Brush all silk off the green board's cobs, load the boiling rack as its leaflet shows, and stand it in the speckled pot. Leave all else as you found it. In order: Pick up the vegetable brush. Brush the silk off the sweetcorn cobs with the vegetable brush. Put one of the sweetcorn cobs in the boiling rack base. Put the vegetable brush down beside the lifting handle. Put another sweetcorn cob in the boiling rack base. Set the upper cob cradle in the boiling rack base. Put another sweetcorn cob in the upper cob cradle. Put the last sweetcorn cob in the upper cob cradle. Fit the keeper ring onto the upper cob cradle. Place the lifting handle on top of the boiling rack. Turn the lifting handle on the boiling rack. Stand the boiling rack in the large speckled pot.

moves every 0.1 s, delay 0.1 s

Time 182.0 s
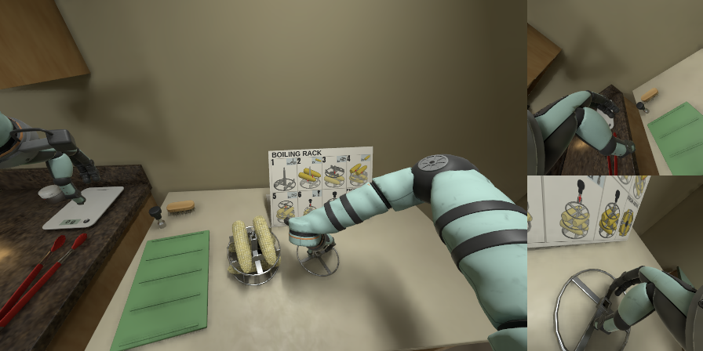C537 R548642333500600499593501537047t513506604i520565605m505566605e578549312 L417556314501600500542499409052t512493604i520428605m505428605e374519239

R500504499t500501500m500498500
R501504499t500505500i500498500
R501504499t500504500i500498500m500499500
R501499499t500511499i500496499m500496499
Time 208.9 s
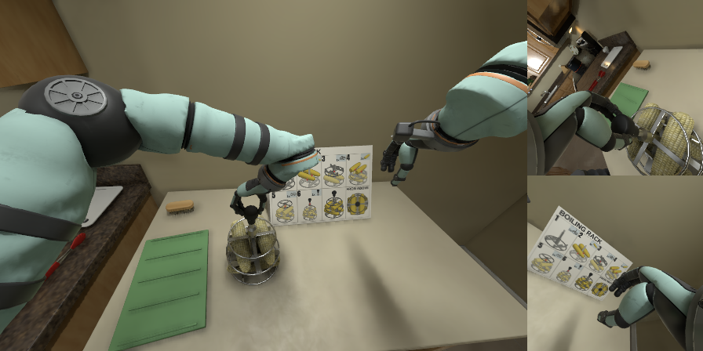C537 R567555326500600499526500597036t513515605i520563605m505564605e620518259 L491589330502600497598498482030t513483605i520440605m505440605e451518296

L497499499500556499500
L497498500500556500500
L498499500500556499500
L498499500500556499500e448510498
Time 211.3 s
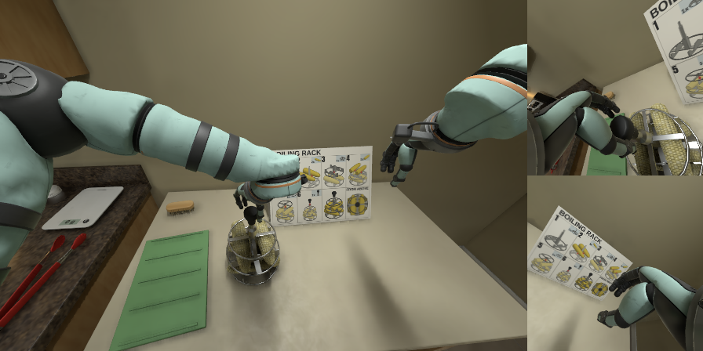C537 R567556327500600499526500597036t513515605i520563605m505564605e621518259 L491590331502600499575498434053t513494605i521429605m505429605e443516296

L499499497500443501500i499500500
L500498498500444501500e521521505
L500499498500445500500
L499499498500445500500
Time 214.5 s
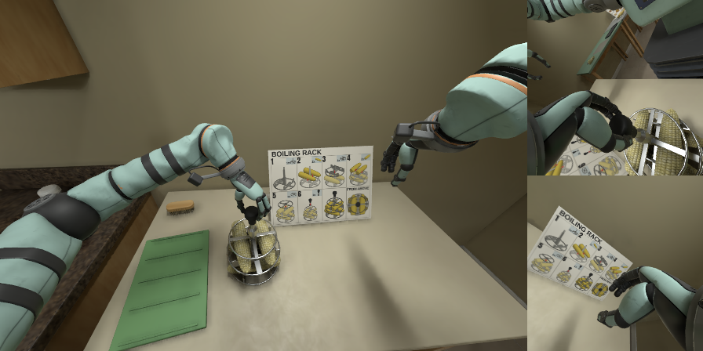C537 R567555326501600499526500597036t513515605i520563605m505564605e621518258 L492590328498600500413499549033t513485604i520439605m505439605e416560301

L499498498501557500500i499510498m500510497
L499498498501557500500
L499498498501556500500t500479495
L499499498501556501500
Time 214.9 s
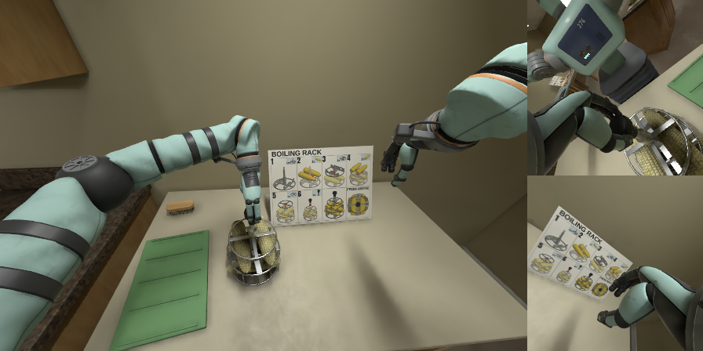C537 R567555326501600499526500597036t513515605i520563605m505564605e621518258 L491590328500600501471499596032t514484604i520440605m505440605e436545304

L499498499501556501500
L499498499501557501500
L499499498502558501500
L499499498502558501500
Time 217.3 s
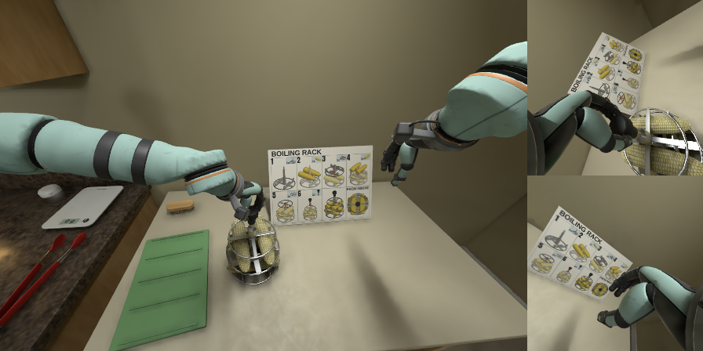C537 R567555327500600499526500597036t513515605i520563605m505564605e621518259 L493590329499600499442498419032t512485604i520440605m506439605e410522292

L500498499500458500500t501501500i500498500m500498500
L500498499500448500500t501502500i500497500m500497500
L501498498501445500500t501505500i500493500m500494500
L501498498501444501500t500508500i500491500m500492500
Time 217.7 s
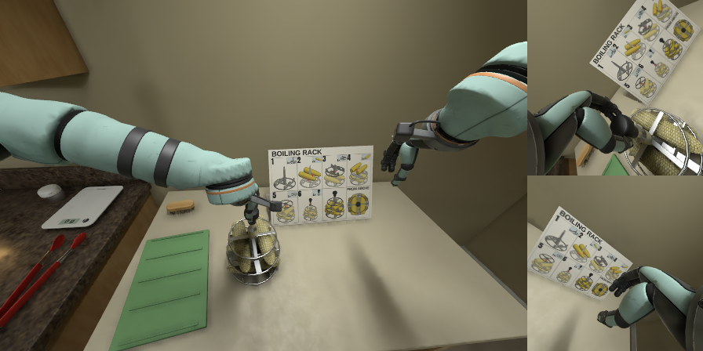C537 R567555326501600499526500597036t513515605i520563605m505564605e621518258 L492590330501600498500498400037t513487605i520438605m506437605e423517294

L500498498500443501500t500506500m500493500
L499499498500443501500t500503500
L498499498501444501500
L498499498501444500500
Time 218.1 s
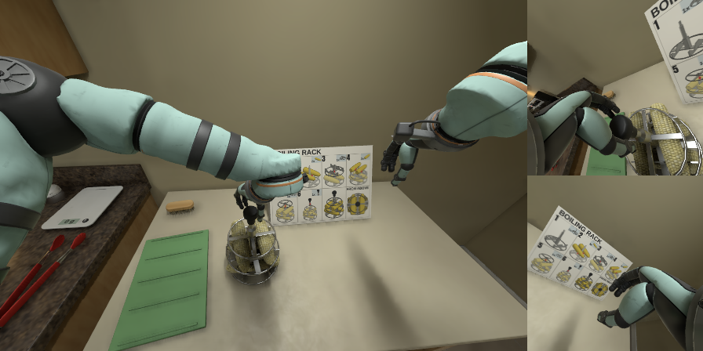C537 R567555326500600499526500597036t513515605i520563605m505564605e621518259 L492590330502600499576498436052t513494605i520429605m506429605e443515296

L499499497500444500500e526519505
L499499498500445500500e520522507
L499499498500445500500
L499499498500445500500
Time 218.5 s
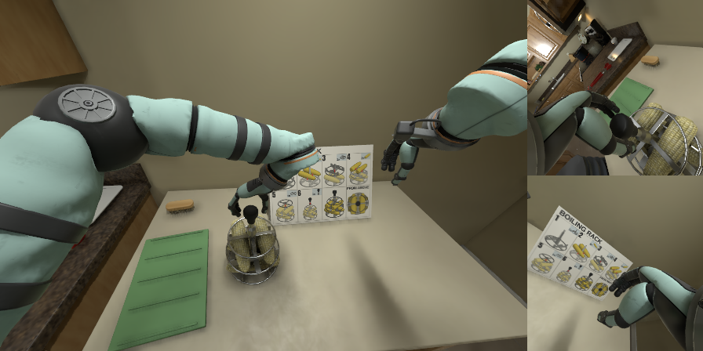C537 R567555326501600499526500597036t513515605i520563605m505564605e621518258 L491589330502600501598498517052t513494605i520429605m506429605e454522297

L499500498500445500500
L499499498500445500500
L498500498499445500500
L498500498499445499500e461534511
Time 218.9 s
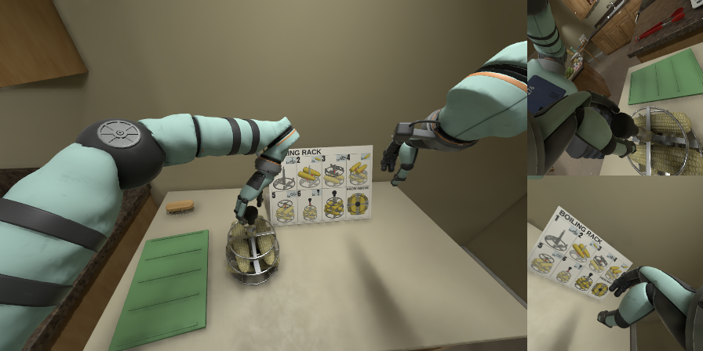C537 R567555326500600499526500597036t513515605i520563605m505564605e621518258 L491590329500600502551498586052t513494605i520429605m506429605e452532301

L498500498500444499500e453539509
L498499498501444500500
L499499498500444499500
L500498499500444499500
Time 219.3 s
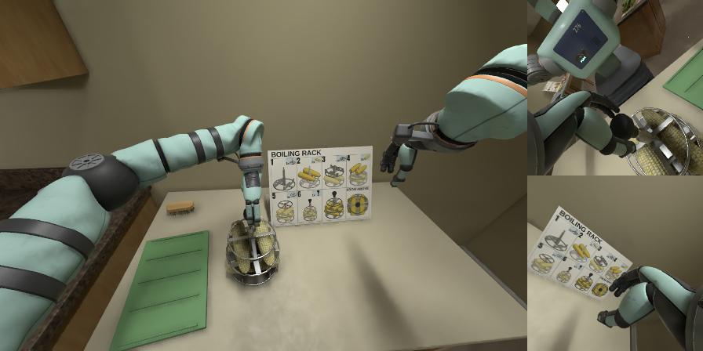C537 R567556326500600499526500597036t513515605i520563605m505564605e621518258 L491591328498600501467498595052t513494605i520429605m506428605e433548305

L500498499501444499500
L500498499501444499500
L500498499501444498500e467528485
L500498499502444499500e474522486
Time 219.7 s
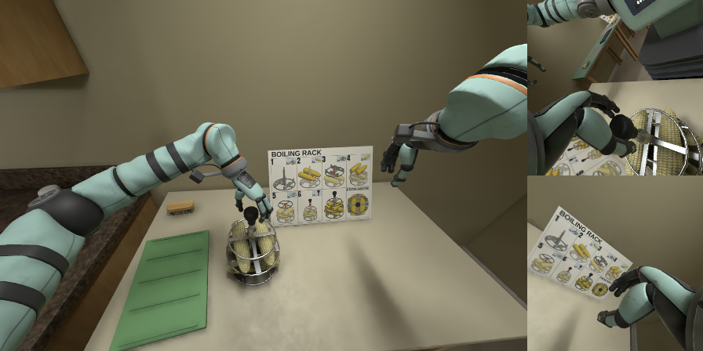C537 R567556326500600499526500597036t513515605i520563605m505564605e621518258 L492591328497600499407498536052t513494605i520429605m506428605e414562300

L500498500502444499500
L500497499501448499500e491509494
L501497498501468498500e499508498
L501498499
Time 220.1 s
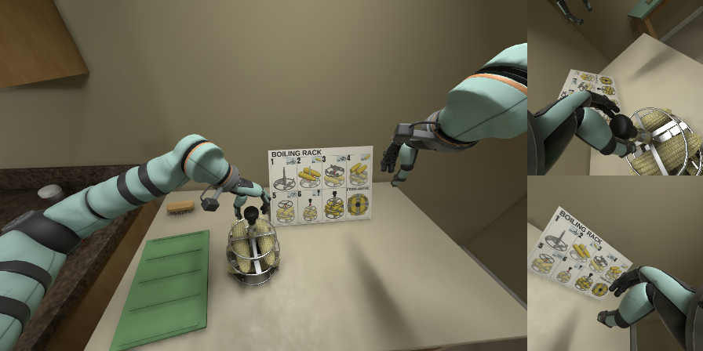C537 R567555326500600499526500597036t513515605i520563605m505564605e621518258 L493590329498600498411498454052t513494605i520429605m506428605e406568296

L500499499500499500500
hold
hold
L499498498501501500500t500497500i500503500m500503500
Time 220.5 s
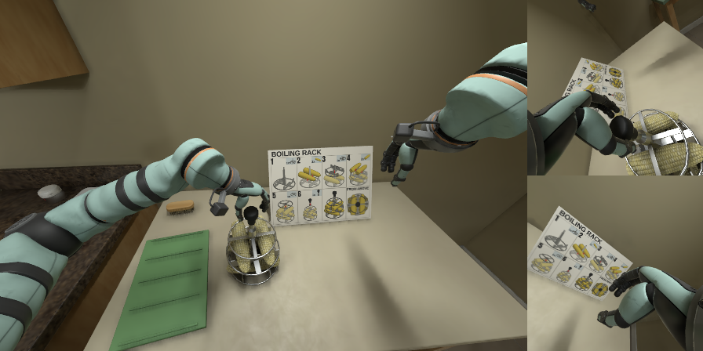C537 R567555326500600499526500597036t513515605i520563605m505564605e621518258 L493590329499600498416499446052t513494605i520429605m506428605e406569296

L498498498501505500500t500491500i500509500m500508500
L498498498500516500500t500488500i500513500m500512500
L499499499500529500500t499488500i500512500m500512500
L498499499500543500500t500491500i500505500m500505500
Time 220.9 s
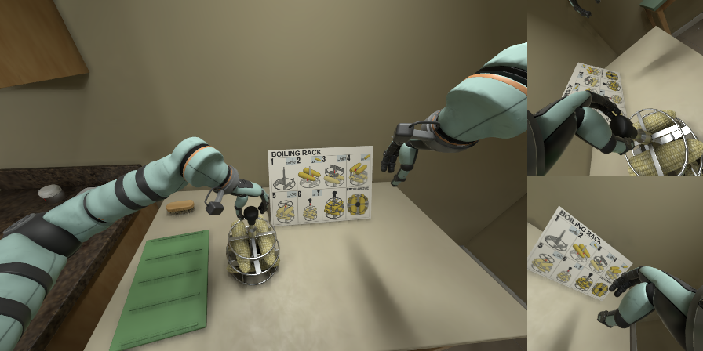C537 R567555326500600500526500597036t513515605i520563605m505564605e621518259 L493590329499600499410499456039t513487605i520436605m506435605e406569296

L498498499500552500500t499498500i499500500m500501500
L499499499500555500500t500491498i499504499m500505498
L499499499500556500500t500483496i498508498m499509497
L499499499500557500500t500480495i499510498m499510497
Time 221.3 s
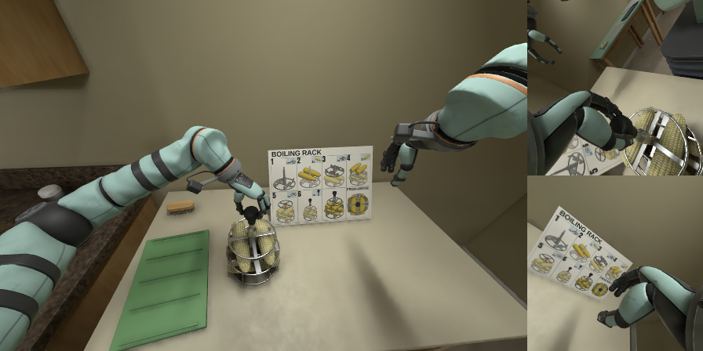C537 R567555327501600499526500597036t513515605i520563605m505564605e621518259 L492590328498600500404498529033t514485605i520440605m506438606e412564299

L499498499500557500500t499479494i499512497m500511496
L500498498501556501500m500511497
L500498498501557501500
L500498499500557501500i498510498
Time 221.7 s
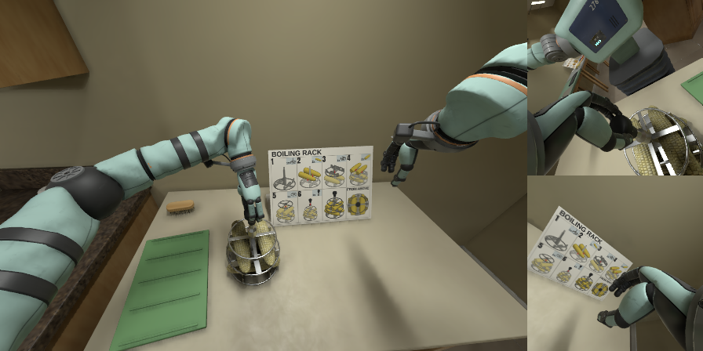C537 R567555326501600499526500597036t513515605i520563605m505564605e621518258 L491590328500600501460499592031t515484605i520441605m505440605e430549304

L500498499501556501500
L500498499501556501500
L500498498501557502500
L500498498501557501500
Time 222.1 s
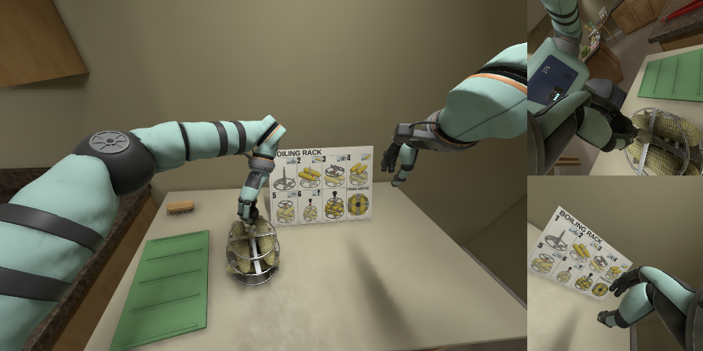C537 R567555326501600499526500597036t513515605i520563605m505564605e621518258 L491590329502600501544498590031t515484604i520441605m505440605e450534302

L499499498501557501500t497479495
L498499498501557501500e498481493
L498498498501556501500e489483495
L499498498501556500500
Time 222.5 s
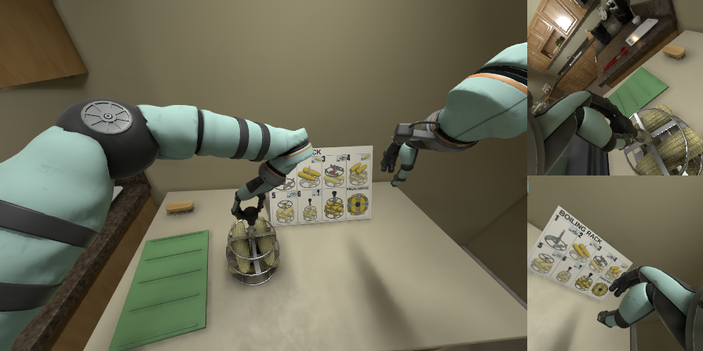C537 R567556326500600499526501597036t513515605i520563605m505564605e621518258 L490590330501600501597499524031t515484605i520441605m505440605e454523298

L499499498501557500500t496478494
L498499497500557500500
L498499497500556500500
L498499498500557500500e457498498
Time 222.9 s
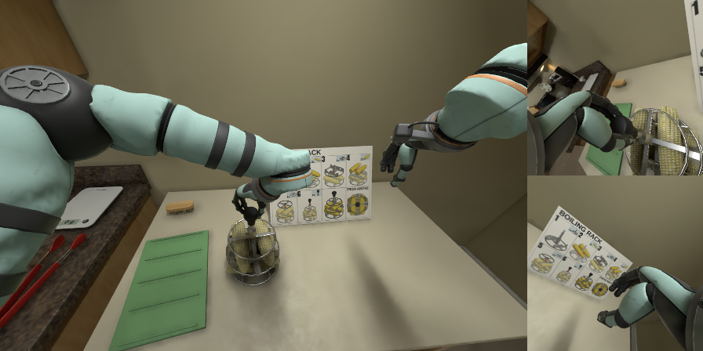C537 R567556326500600499526500597036t513515605i520563605m505564605e621518258 L491590330501600500581499441030t514484605i520442605m505440605e444516296

L498498499500557500500e452504498
L497499499500556500500e449509496
L497499499500557499500
L498499499500557499500
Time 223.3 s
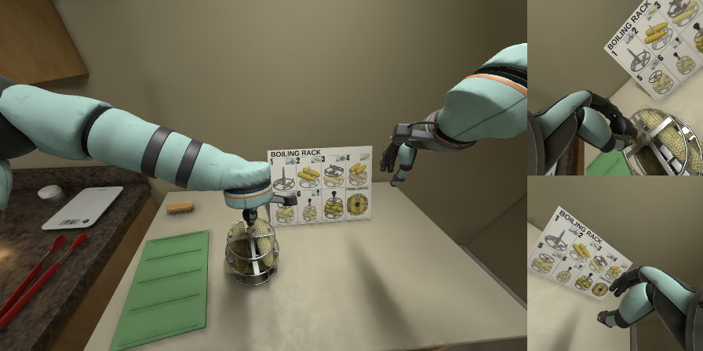C537 R567556327500600500526500597036t513515605i520563605m505564605e621518259 L492590330500600499507499400030t513484605i520442605m505440605e425516295

L498499499500552499500
L498499500501532499500
L498499501501511499500
L499499500500502499500
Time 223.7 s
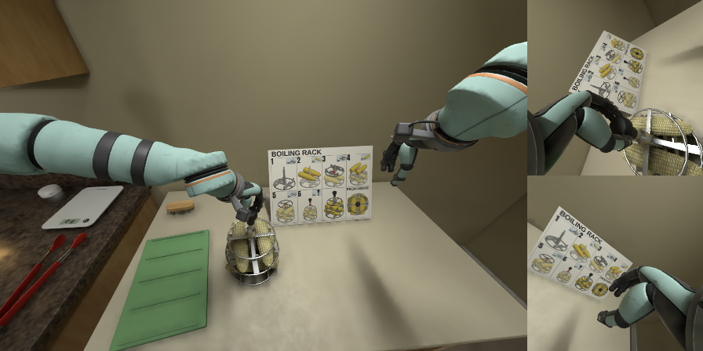C537 R567555327500600500526500597036t513515605i520563605m505564605e621518259 L493590329499600499441499419030t512484604i520442605m505440605e410522292

hold
L500499499500500500500
hold
L499499500
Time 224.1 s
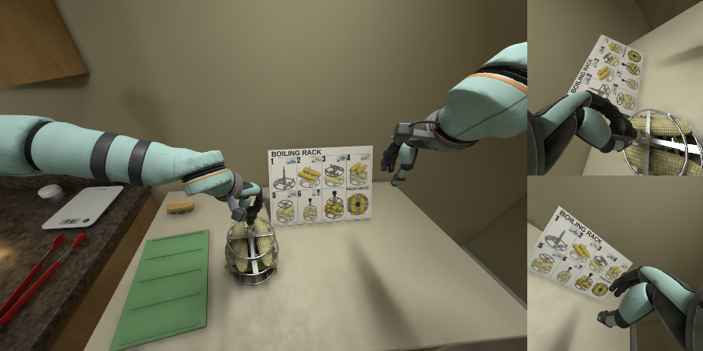C537 R567555327500600499526500597036t513515605i520563605m505564605e621518259 L492590329500600499439499421030t511484604i520442605m505440605e409523292

hold
Lt500482496i500507498m500509497
L499499500500499500500t500492499i500503499m500504499
L499499501500497500500t500501500i500499500m500499500
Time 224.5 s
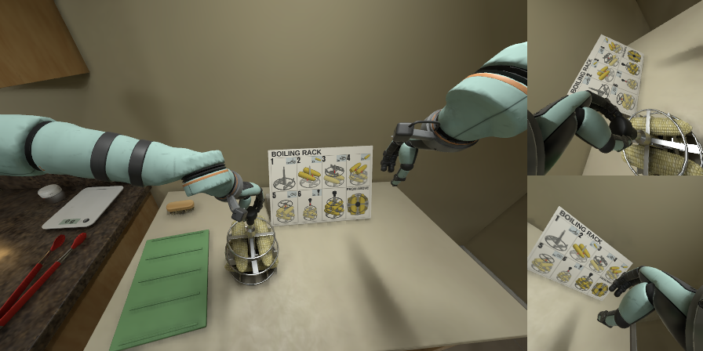C537 R567555327500600500526500597036t513515605i520563605m505564605e621518259 L492590329499600499439499421030t511484604i520442605m505440605e409523292

L500499501500486500500t500501500
L500499501500473500500t500501500i499498500m500498500
L500499500499460500500t500501500i500497500m500497500
L500499500500449500500t501502500i500494500m500495500
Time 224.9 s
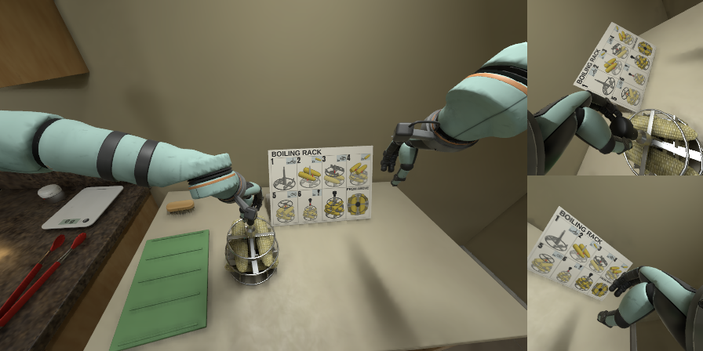C537 R567555327501600499526500597036t513515605i520563605m505564605e621518259 L493590330500600498458498409035t510488605i520441605m505439605e413521293

L500499500501444500500t502508500i500488500m500490500
L500498499501443501500
L499498499500443501500t501504500
L498498498500443501500t501500500
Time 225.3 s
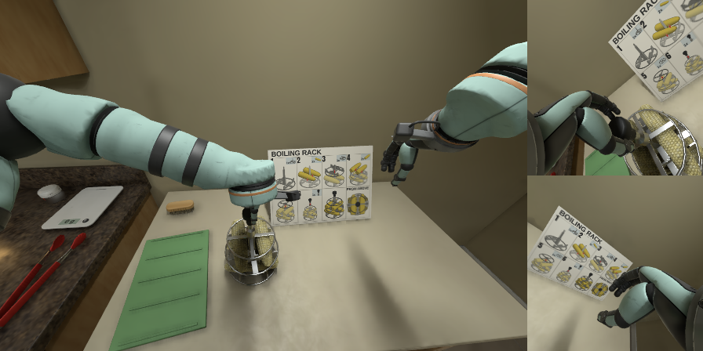C537 R567555326501600499526500597036t513515605i520563605m505564605e621518259 L492590331502600498537498407050t512494605i520431605m505430605e432516295

L498498498501444501500
L498498498501444501500
L498499498500443501500t500499500e529518505
L499499498500444501500e522521506
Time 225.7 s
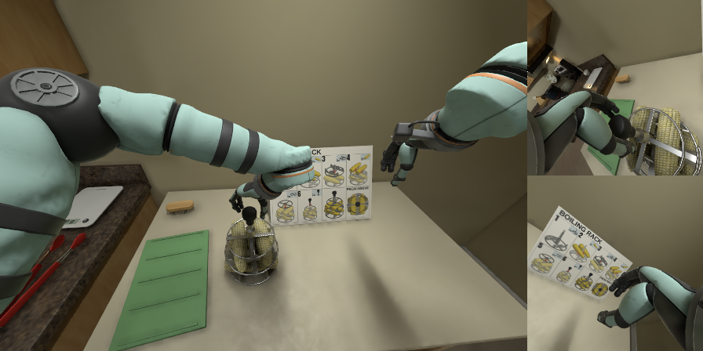C537 R567555326501600499526500597036t513515605i520563605m505564605e621518259 L491590331502600500595498469053t513494605i520429605m505428605e450518296

L499499498500445501500
L499500498500445500500
L499500497500445500500
L498499498500445500500
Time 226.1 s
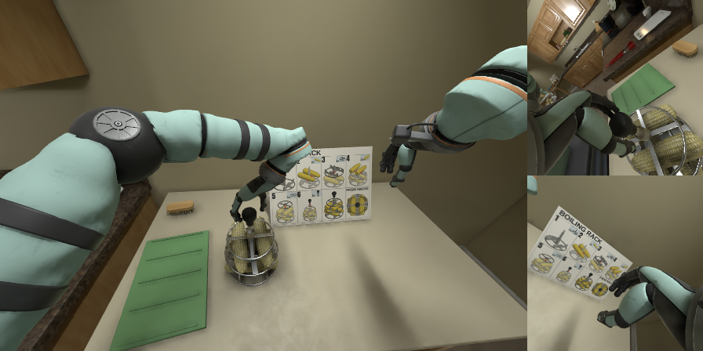C537 R567556327500600499526500597036t513515605i520563605m505564605e621518259 L491591330501600500585499553052t513493605i520429605m505428605e456528299

L499499498500445500500
L499499498500445500500e464533511
L498499498500444500500
L498499498500444500500
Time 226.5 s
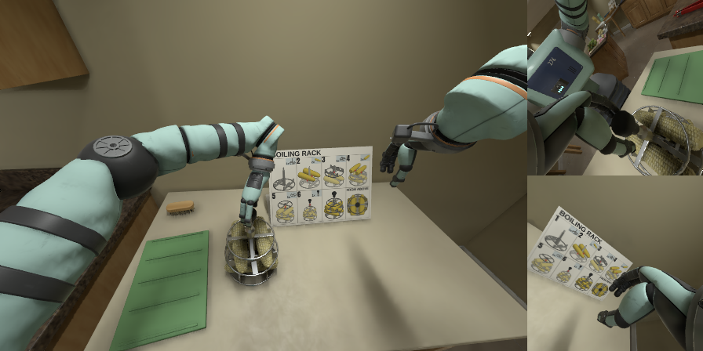C537 R567556326500600499526500597036t513515605i520563605m505564605e621518259 L491591329499600501514499599052t513493605i520429605m505428605e445539304

L499499499501444499500
L500499499501444499500
L500498499501444499500
L500498499501444499500
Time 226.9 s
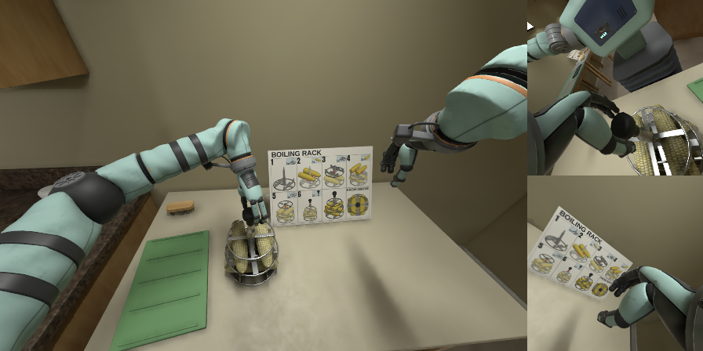C537 R567556326500600499526500597036t513515605i520563605m505564605e621518258 L492591328497600500434498575052t513493605i520429605m505428605e424556303

L500498499501444499500
L500498499501444499500e472523486
L500498499502444499500e480517489
L500497500502446499500
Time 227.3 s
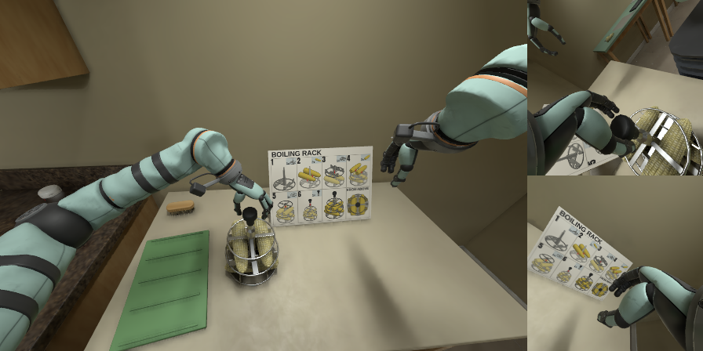C537 R567556326500600499526500597036t513515605i520563605m505564605e621518258 L492591329497600498400497497052t513493605i520429605m505428605e409567298

L500496500501463498500
L500497498501486498500
L500499498
hold
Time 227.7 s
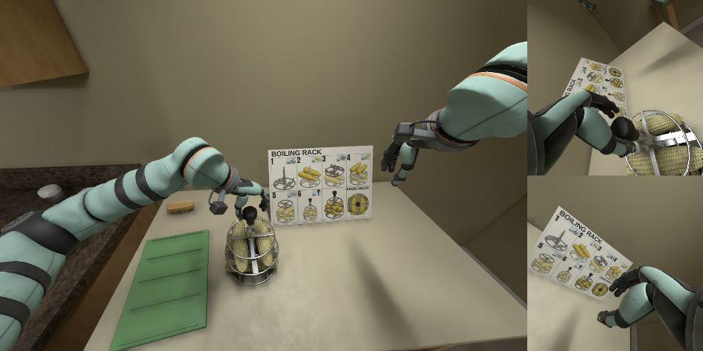C537 R567555326500600499526500597036t513515605i520563605m505564605e621518258 L493590329500600499416499446052t513493605i520429605m505428605e406568296

Lt500502500i500498500m500498500
L497498498t500504500i500496500m500496500
L496497496500500501500
L497498496
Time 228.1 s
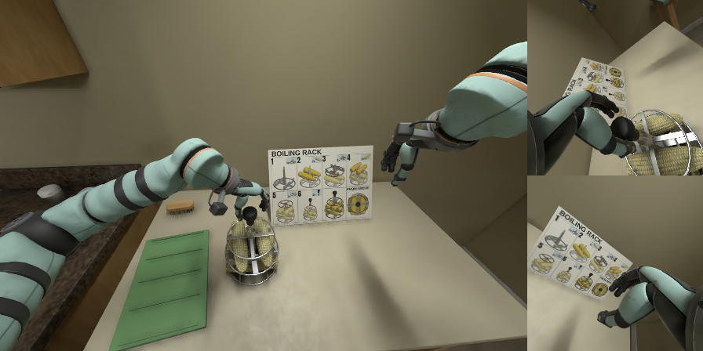C537 R567555326500600499526500597036t513515605i520563605m505564605e621518258 L493590329500600499416499446053t513494605i520428605m505427605e405568295

L498499498
hold
hold
L499498499500502500500t500499500i500502500m500502500
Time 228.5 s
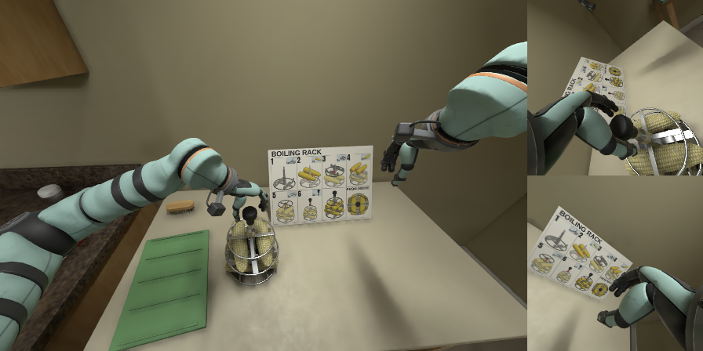C537 R567555326500600499526500597036t513515605i520563605m505564605e621518258 L492590329499600499416498446059t513497605i520425605m505424605e405568295

L499499499500505500500t500494500i500508500m500507500
L499499499501516500500t500489500i500512500m500512500
L499499498500529500500t500489500i500512500m500512500
L499499498500542500500t500490500i500512500m500512500
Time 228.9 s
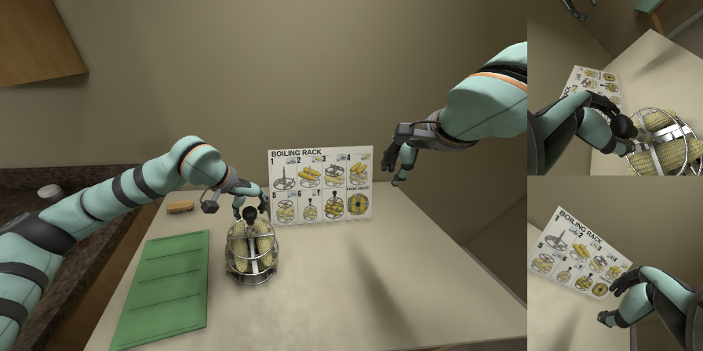C537 R567555326500600499526500597036t513515605i520563605m505564605e621518258 L491590328498600499407498462045t513490605i520433605m505433605e405568295

L499499499500552500500t500490500i500505500m500505500
L499499499500556500500t500495500i501500500m500501500
L498499498500556500500t500495499i500503499m500503499
L499499498500556500500t500488497i499508498m500507497
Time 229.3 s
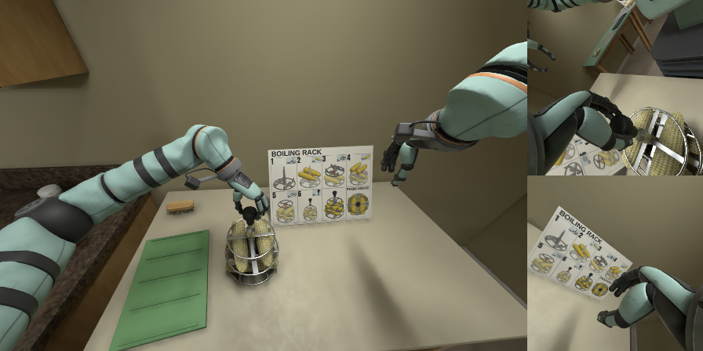C537 R567555326501600499526500597036t513515605i520563605m505564605e621518258 L491590328498600500404498529034t513485605i520438606m505438606e411563299

L499499499500557500500t501482495i498511497m500511496
L499499499500557500500i499510498
L499498498501556501500t500480495i499512498m500511497
L499498498501556501500
